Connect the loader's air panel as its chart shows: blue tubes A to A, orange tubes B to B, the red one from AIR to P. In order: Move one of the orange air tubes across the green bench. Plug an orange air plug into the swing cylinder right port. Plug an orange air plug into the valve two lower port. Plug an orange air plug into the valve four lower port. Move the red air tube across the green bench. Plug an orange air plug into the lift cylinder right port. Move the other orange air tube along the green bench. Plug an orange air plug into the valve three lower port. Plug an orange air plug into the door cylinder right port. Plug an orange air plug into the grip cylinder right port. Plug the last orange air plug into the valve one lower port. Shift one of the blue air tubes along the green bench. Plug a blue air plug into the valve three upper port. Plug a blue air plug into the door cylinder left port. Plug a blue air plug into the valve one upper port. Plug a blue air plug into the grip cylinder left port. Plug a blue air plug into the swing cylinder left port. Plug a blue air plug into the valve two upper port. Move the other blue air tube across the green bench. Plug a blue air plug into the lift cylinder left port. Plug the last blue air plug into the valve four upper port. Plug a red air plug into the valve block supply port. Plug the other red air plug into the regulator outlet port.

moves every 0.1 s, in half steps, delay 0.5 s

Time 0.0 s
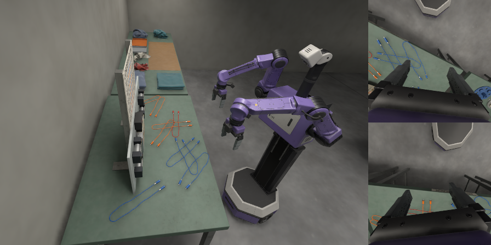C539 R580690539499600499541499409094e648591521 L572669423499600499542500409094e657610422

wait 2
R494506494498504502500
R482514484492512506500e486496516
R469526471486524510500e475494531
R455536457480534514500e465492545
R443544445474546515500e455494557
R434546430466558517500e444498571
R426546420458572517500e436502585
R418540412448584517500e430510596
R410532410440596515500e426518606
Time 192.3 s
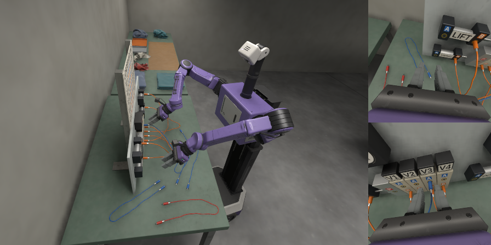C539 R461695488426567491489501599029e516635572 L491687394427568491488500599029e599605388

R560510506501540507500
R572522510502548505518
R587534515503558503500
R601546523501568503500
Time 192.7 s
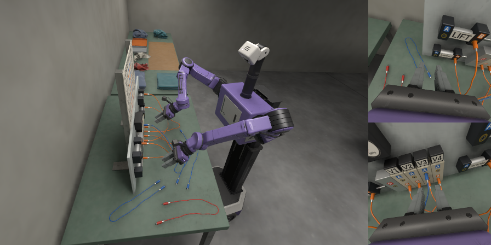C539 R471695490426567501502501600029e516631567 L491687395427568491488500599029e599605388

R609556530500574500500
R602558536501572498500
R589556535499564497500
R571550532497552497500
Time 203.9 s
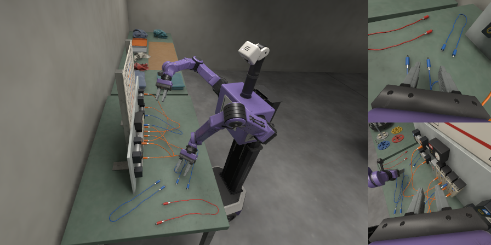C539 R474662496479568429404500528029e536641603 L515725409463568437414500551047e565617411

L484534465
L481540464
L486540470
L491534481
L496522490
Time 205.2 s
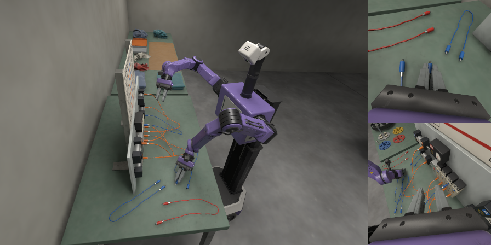C539 R474662496479567429404500528029e536641603 L512733402463568436413500550011e561624409

L497462501
L489438515500506500500
L482426532500512500500
L478432543500518500500
L481444546500518500500e523470501
L493450543503516499500
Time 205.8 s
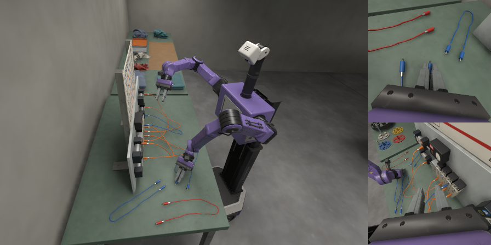C539 R474662496479567429404500528029e536641603 L512732402463568436413500550010e562623408

L507448540503514497500
L518444540506512496500
L521444543504512495500
L513442551504514495500
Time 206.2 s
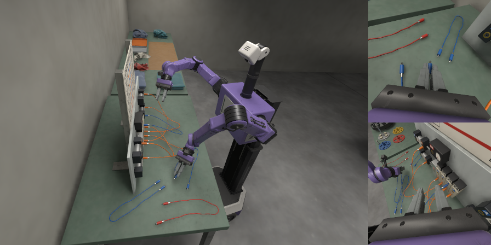C539 R474662496479567429404500528029e536641603 L509721407459568439417500556010e567616409

L502440564504520495500e534472497
L489430584504530495500e532476496
L476422605503538497500e527480498
L455422624503548499500e511490505
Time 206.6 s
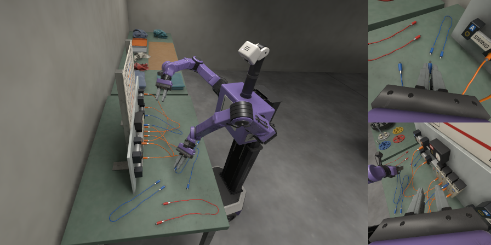C539 R474662496479567429404500528029e536641603 L510713413455570444422500562010e573610408

L434432633502554501500e489504511
L418454624499552502500e470518514
L410476606498548504500
L421492580498538504500
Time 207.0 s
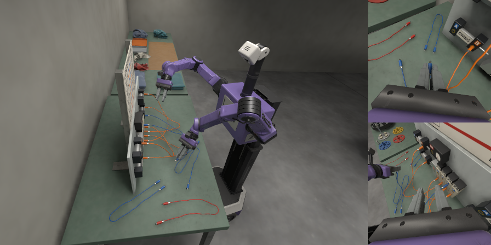C539 R474662496479567429404500528029e536641603 L510702424451572452430500572010e578605407

L433502556500530506500
L440514540500524506500
L437526530499520508500
L437532526499518508500e459542509
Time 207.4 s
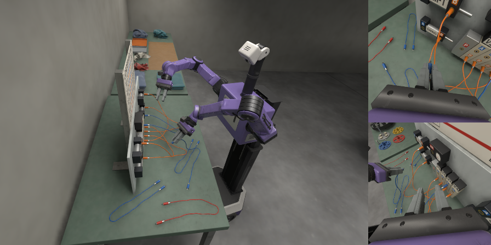C539 R474662496479567429404500528029e536641603 L500692444439572467453501588010e575607410

L440530525500516506500e462542508
L446518531500518504500e467538506
L447508539501520503500
L442514541499520502500
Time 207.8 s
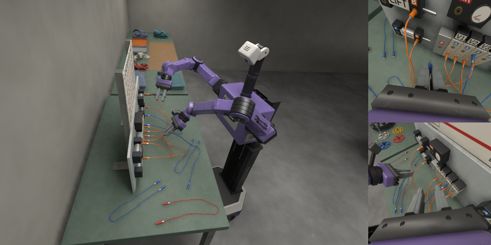C539 R474662496479567429404500528029e536641603 L488692454433571478469500595010e569612412

L433526535500518500500
L435536520
L447540508
L468530499
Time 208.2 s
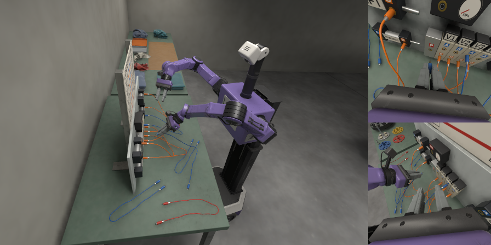C539 R474662496479567429404500528029e536641603 L478696459429569484478500598010e563618414

hold
L496506498
hold
hold
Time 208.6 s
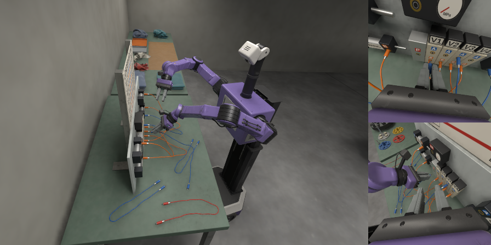C539 R474662496479567429404500528029e536641603 L468700464428569490487500599010e558625418

hold
L488502497
L480502496e493518497
L476502494e492518499
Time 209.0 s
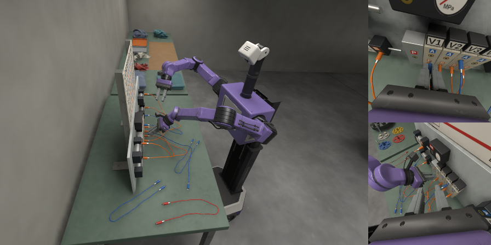C539 R474662496479567429404500528029e536641603 L465703464428568491487500599010e557626418

L476502494
L478500495
L478500495
L476500494499500502500
